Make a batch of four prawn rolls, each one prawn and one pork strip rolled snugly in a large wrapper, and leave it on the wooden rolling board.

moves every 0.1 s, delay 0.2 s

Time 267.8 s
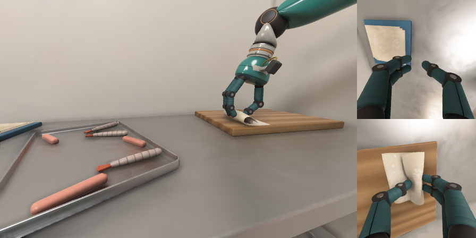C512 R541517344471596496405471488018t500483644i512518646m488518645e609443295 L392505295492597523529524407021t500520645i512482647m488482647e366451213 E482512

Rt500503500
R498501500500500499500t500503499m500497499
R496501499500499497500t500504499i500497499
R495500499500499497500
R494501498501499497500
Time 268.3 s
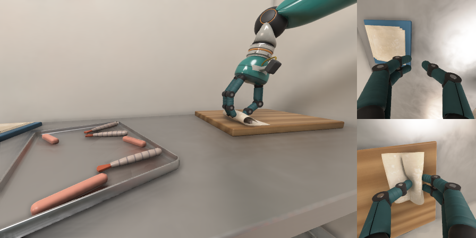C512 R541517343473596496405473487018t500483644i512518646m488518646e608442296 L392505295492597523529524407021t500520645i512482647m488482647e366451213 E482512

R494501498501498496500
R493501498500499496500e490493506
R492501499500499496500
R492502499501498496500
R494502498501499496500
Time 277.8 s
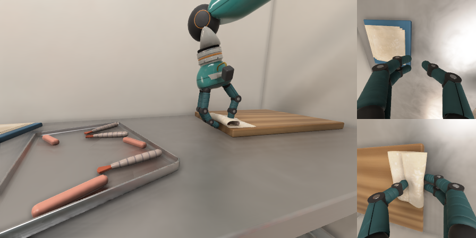C512 R529521341526596506406526479033t500473646i512524647m488524646e576433310 L392506295492597523529524407021t500520645i512482647m488482647e366451213 E482512

R497502499t500503500
R497502499t500504500
Rt500505499
R499502500t500506499
Rt500506499
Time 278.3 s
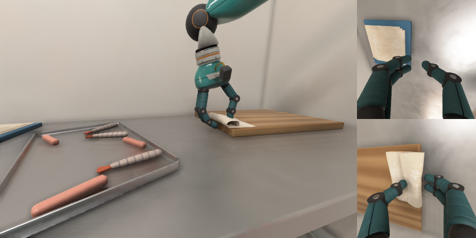C512 R528521340526596506406527479035t500472646i512524647m488524646e575433310 L392506295492597523529524407021t500520645i512482647m488482647e366451213 E482512

Rt500506499
Rt500506499
Rt500507499
hold
hold
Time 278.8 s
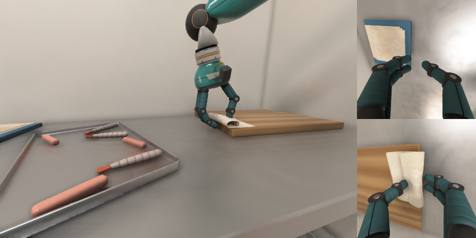C512 R528521341526596506406527480033t500474646i512524647m488524646e575433310 L392506295492597523529524407021t500520645i512482647m488482647e366451213 E482512

hold
hold
R498503500
R497503500t500505498
hold
R498503499
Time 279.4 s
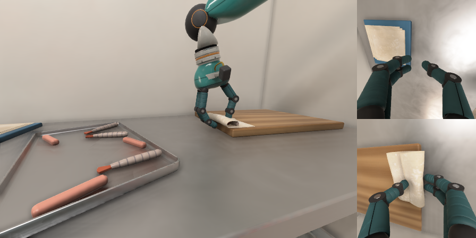C512 R527521341526596506406527480031t500475646i512524647m488524646e574433310 L392506295492597523529524407021t500520645i512482647m488482647e366451213 E482512

R498503499t500504499
R498503499
hold
hold
R501502500500500497500t500501500i500497500m500497500e494497500
R503501500501500495500t500503500m500498500
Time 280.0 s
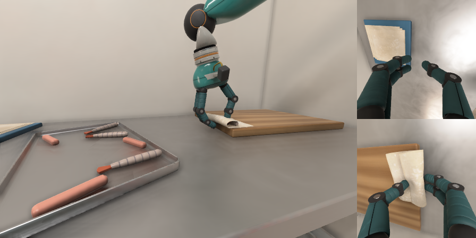C512 R527521340526596506406527480031t500476645i512524647m488524646e574433311 L392506295492597523529524407021t500520645i512482647m488482647e366451213 E482512

R503500500500500498500t500501501m500497500
R503499500499500504500t500501500
R502498501499500507500t500505499i500496499m500496499
R502499500498500507500i500496499m500496499
R501499500498500507500
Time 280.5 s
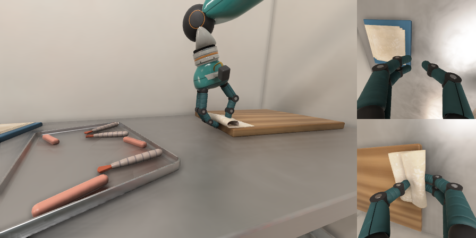C512 R528520341526596506406527480026t500478645i512521647m488521646e576433310 L392506295492597523529524407021t500520645i512482647m488482647e366451213 E482512

R500498501498500507500
R500498501499500506500t500501500
R501499500499500506500t500499500
R501499500498500507500t500499501m500501501
R501498500498500507500t500498501i500500501
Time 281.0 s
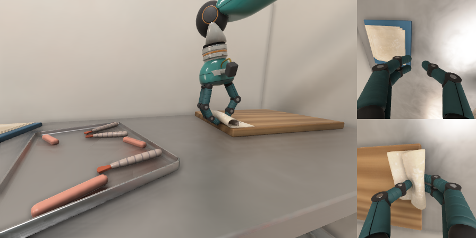C512 R528520341515599503404516479019t500482644i512518646m488518646e582434308 L392506295492597523529524407021t500520645i512482647m488482647e366451213 E482512

hold
R501500500
R500500500
Rm500499500
hold
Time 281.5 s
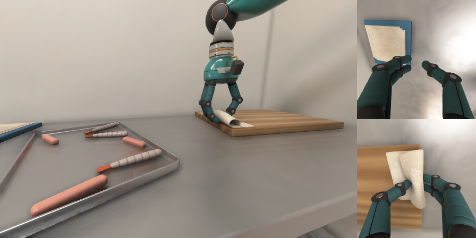C512 R528519341507600501403507479021t500480645i512518647m488519647e586435307 L392506295492597523529524407021t500520645i512482647m488482647e366451213 E482512

hold
hold
hold
hold
hold
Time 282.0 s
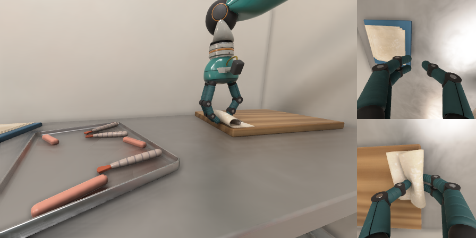C512 R529519341507600501403507479021t500480645i512518647m488518646e587435307 L392506295492597523529524407021t500520645i512482647m488482647e366451213 E482512

hold
hold
hold
hold
hold
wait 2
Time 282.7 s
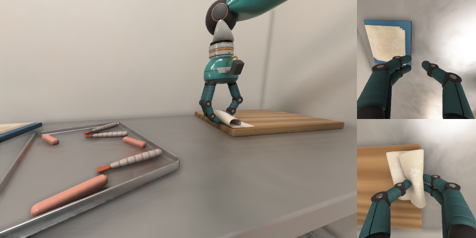C512 R529519341507600501403507479021t500480645i512518647m488518646e586435307 L392506295492597523529524407021t500520645i512482647m488482647e366451213 E482512

R498501500501500497500m500501500
R496501500502500494500t500497500i500503500m500504500
R497501500502500492500t500493500i500508500m500508500e482493504
R500501500502500490500t500491500i500509500m500509500
R503500500502500489500
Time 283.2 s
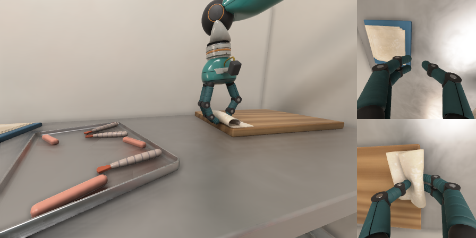C512 R528519341513599503403513479024t500479645i512519647m488520647e581434308 L392506295492597523529524407021t500520645i512482647m488482647e366451213 E482512

R504499499502500489500i500504500
R504497497502500491500m500501500
R503496495502500493500
R504496492501500496500
R504497490
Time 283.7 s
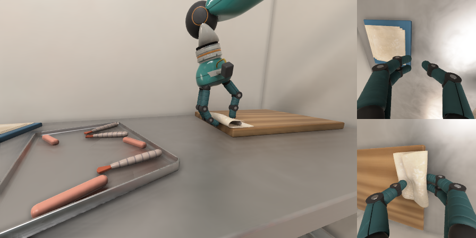C512 R530519340531595506407532480040t500471645i512528647m488528647e574431309 L392506295492597523529524407021t500520645i512482647m488482647e366451213 E482512

R504499489500500502500
R504500488499500504500
R503501490498500506500
R502502493498500507500e516500494
R502501496499500505500
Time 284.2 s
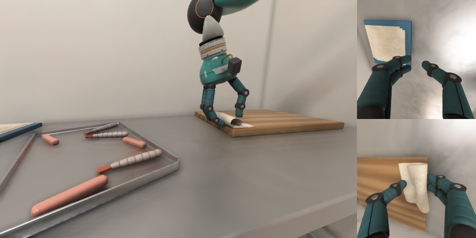C512 R532518335530595507407531480040t500471645i512528647m488528647e578431308 L392506295492597523529524407021t500520645i512482647m488482647e366451213 E482512

hold
hold
hold
R500501500
hold
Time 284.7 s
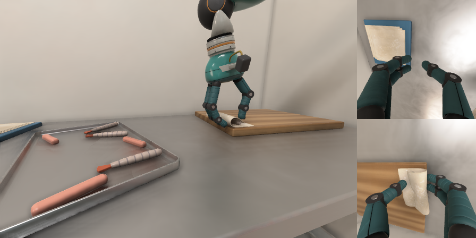C512 R532518333524597505405524479040t500471645i512528647m488528647e582430306 L392505295492597523529524407021t500520645i512482647m488482647e366451213 E482512

hold
hold
hold
hold
hold
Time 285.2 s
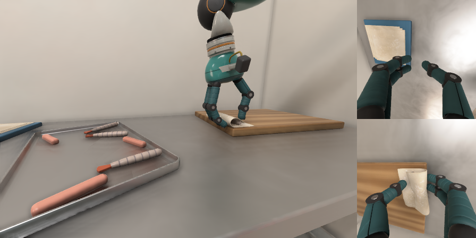C512 R532518333524597505405524479040t500471645i512528647m488528647e582430306 L392506295492597523529524407021t500520645i512482647m488482647e366451213 E482512

hold
hold
hold
hold
hold
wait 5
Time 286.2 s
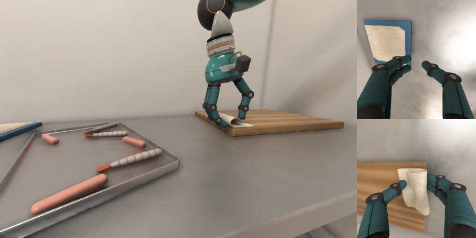C512 R532518333524597505405524479040t500471645i512528647m488528647e582430306 L392506295492597523529524407021t500520645i512482647m488482647e366451213 E482512

hold
hold
hold
hold
hold
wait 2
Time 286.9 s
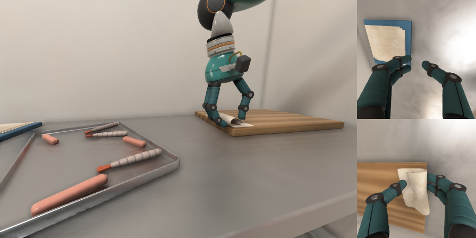C512 R532518333524597505405524479040t500471645i512528647m488528647e582430306 L392506295492597523529524407021t500520645i512482647m488482647e366451213 E482512

hold
R500500500499500503500
R500500500499500505500
R501501500499500505500
R501501500499500505500
R501501500498500506500
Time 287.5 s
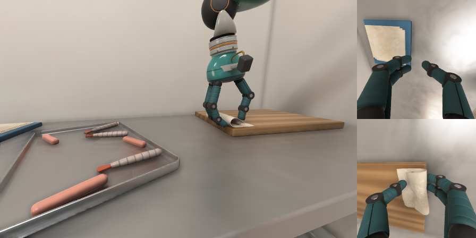C512 R532518333519598504404519479040t500471645i512528647m488528647e585431306 L392506295492597523529524407021t500520645i512482647m488482647e366451213 E482512

R501501500498500506500
hold
hold
hold
R498500500501500499500t500502500i500497500m500497500
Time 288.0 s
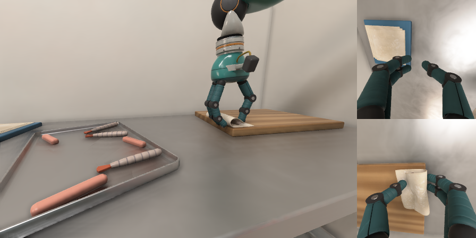C512 R532519333511599502403511478040t500471645i512528647m488528647e590433304 L392505295492597523529524407021t500520645i512482647m488482647e366451213 E482512

R496500499501500498500i500498500m500498500
Rt500503499i500497499m500497499
Rt500501500m500499500
R500500500t500503499i500497499m500497499
Rt500502500m500498500
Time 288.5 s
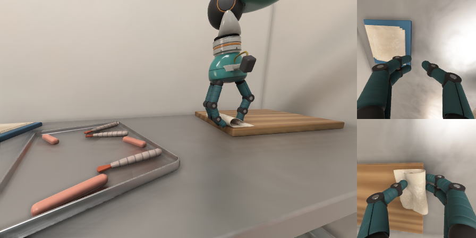C512 R531519332513599503403513479035t500473645i512525646m488525646e588433305 L392506295492597523529524407021t500520645i512482647m488482647e366451213 E482512

hold
R499500500t500501500i500498500
R497500499500500498500t500501500m500499500
R496500499
R497500500500500499500t500502500i500499500m500498500
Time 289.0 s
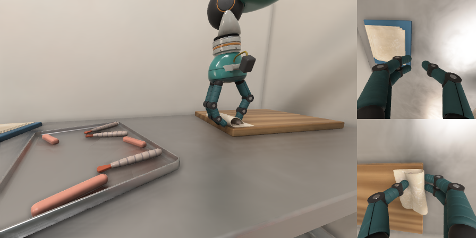C512 R531519332514599503403514479031t500475645i512522646m488524646e587432305 L392505295492597523529524407021t500520645i512482647m488482647e366451213 E482512

Ri500499500
hold
Rt500501500i500498500m500498500
Rt500501500
hold
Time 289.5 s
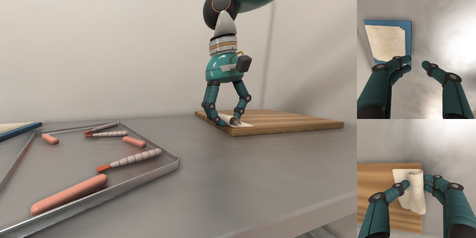C512 R530519332515599503403515479027t500477645i512521646m488522646e586432306 L392506295492597523529524407021t500520645i512482647m488482647e366451213 E482512

Rt500502500i500499500
Ri500499500m500499500
hold
Ri500499500m500498500
Rt500502500i500498500
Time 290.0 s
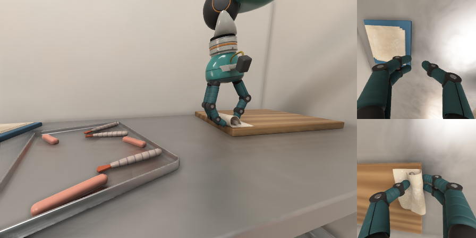C512 R530519332515599503403515479025t500478645i512520646m488521646e586432306 L392506295492597523529524407021t500520645i512482647m488482647e366451213 E482512

hold
Rm500498500
Rt500502500i500498500
hold
R500500500m500498500
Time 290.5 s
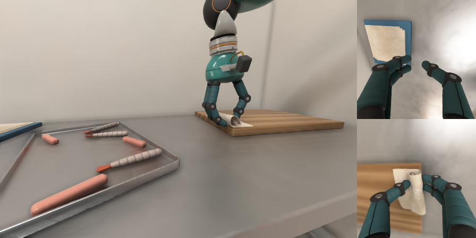C512 R530518332515599503403515479023t500479645i512519646m488520646e586432306 L392506295492597523529524407021t500520645i512482647m488482647e366451213 E482512

hold
hold
Ri500499500
Rt500501500
R500501500501500499500t500499500i500502500m500501500
R499502500501500497500t500497500i500505500m500504500
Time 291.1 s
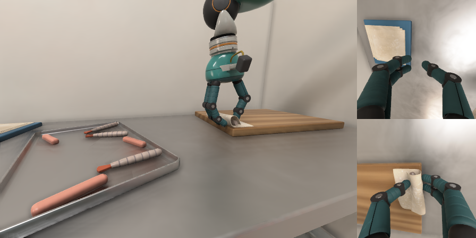C512 R530518332515599503403515479023t500479645i512518646m488519647e586432306 L392506295492597523529524407021t500520645i512482647m488482647e366451213 E482512

R499503501501500494500t500495500i500507500m500506500
R500503503502500492500
R499504506502500491500
R499504508502500492500e478497506
R498503508501500494500
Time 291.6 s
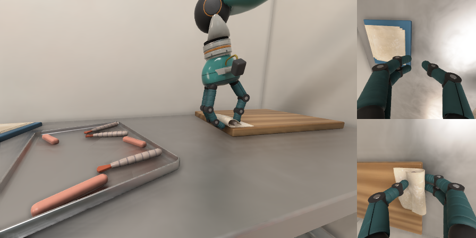C512 R530520333524597505405525479033t500474646i512524646m488524647e581431307 L392506295492597523529524407021t500520645i512482647m488482647e366451213 E482512

R498501508
R499501507500500499500
R499500506
hold
hold
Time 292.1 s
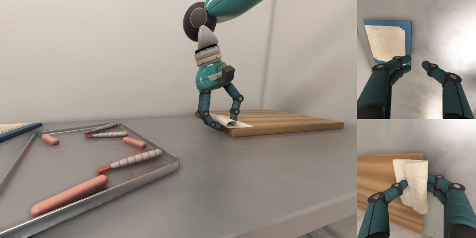C512 R529521338532595506408532479034t500474646i512525646m488525647e573432310 L392506295492597523529524407021t500520645i512482647m488482647e366451213 E482512

Rt500501500m500499500
R499499500501500498500
R499499501501500497500t500504499i500498500m500497499
R499499500500500500500t500501500i500500501m500499500
R500499500499500505500t500503499i500498499m500497499
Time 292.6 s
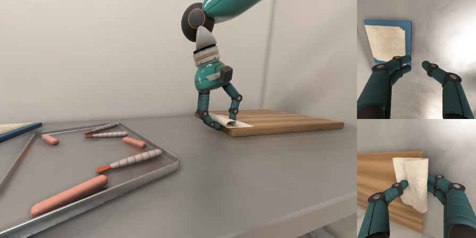C512 R529521338534594507408535480033t500475645i512525646m488524647e571432310 L392506295492597523529524407021t500520645i512482647m488482647e366451213 E482512

R501498500498500508500t500503500i500498500
R502498500498500509500
R501498500498500509500t500502500i500498500m500498500
R501498500498500508500t500502500i500498500m500498500
R502499500498500508500m500498500
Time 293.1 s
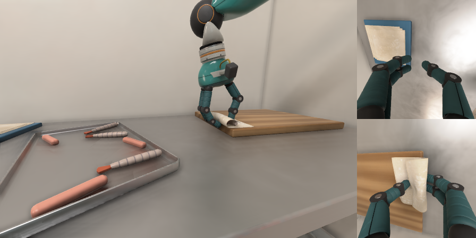C512 R529520338521598504405521479026t500479645i512523646m488522646e580433308 L392506295492597523529524407021t500520645i512482647m488482647e366451213 E482512

R502499501498500509500i500498500m500498500
R503498501498500509500t500502500i500498500m500498500
R503498501498500509500t500501500
R504498501498500509500e517503493
R504499501498500508500
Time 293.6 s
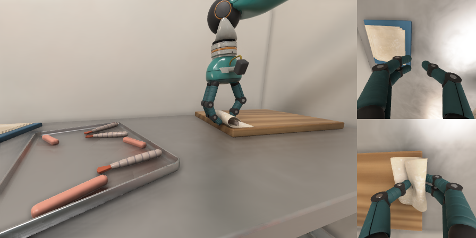C512 R530519338504600501402504478022t500481645i512520646m488519646e590435305 L392506295492597523529524407021t500520645i512482647m488482647e366451213 E482512

R503500501499500505500
R501500501
Rt500499500
hold
R500500500
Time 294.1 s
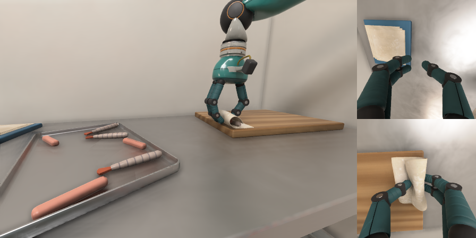C512 R531519338497600499402496478021t500481645i512520646m488519646e594437303 L392506295492597523529524407021t500520645i512482647m488482647e366451213 E482512

hold
hold
hold
hold
hold
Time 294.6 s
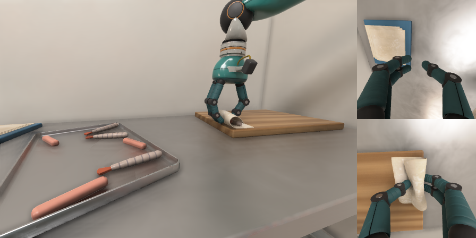C512 R531519338497600499402497478022t500480645i512520646m488519646e594437303 L392506295492597523529524407021t500520645i512482647m488482647e366451213 E482512

hold
hold
R501500501500500498500t500499500i500501500m500501500
R501501501t500497501i500503501m500503501
Rt500496501i500504501m500505501
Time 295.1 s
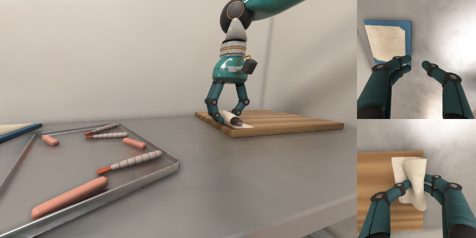C512 R531519339498600499402498478022t500480645i512520646m488519646e594437304 L392506295492597523529524407021t500520645i512482647m488482647e366451213 E482512

R499502500t500496500i500503500
Rt500496500
hold
Rt500496501i500501500
hold
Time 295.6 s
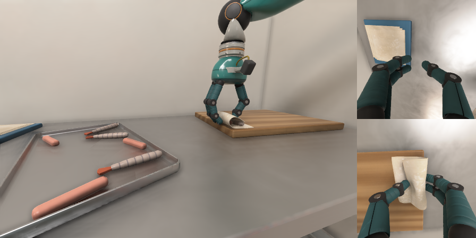C512 R531519339498600499402498478029t500477645i512523647m488523647e593437304 L392506295492597523529524407021t500520645i512482647m488482647e366451213 E482512

Rt500496501
hold
R501502500t500496501
hold
R503502500t500496502
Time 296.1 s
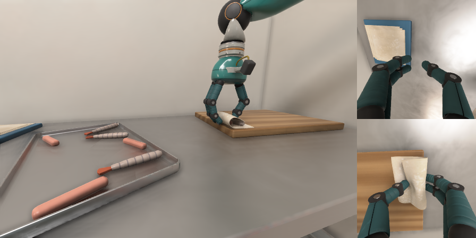C512 R531519339498600499402498478031t500476645i512524647m488523647e593437304 L392506295492597523529524407021t500520645i512482647m488482647e366451213 E482512

R504502500
R505502500t500495502
R506502500
R506503501t500494501
R505503501500501499500
R505503501t500493501
